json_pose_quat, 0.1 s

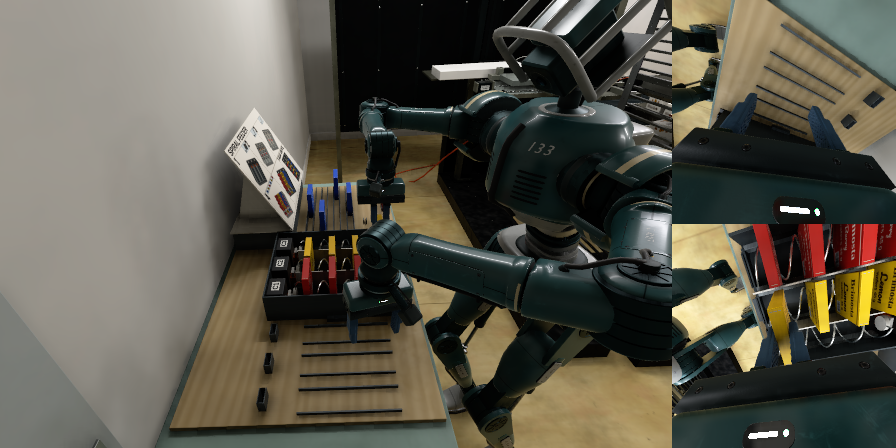R 390 -93 181, 3 11 -99, 98 -22 0, 15. L 497 186 148, 3 -6 -100, 100 4 3, 72. Base. Camera 640 605 678, -16 -82 -55, -97 22 -5
{"right": {"position": [0.390, -0.093, 0.181], "rotation": [0.033, -0.779, -0.625, -0.043], "gripper": 0.015}, "left": {"position": [0.497, 0.186, 0.148], "rotation": [0.030, 0.693, 0.720, -0.011], "gripper": 0.072}, "base": [0.000, 0.000, 0.000]}

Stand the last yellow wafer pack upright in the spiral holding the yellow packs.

{"right": {"position": [0.390, -0.094, 0.169], "rotation": [0.033, -0.776, -0.628, -0.043], "gripper": 0.012}, "left": {"rotation": [0.030, 0.694, 0.720, -0.011]}}
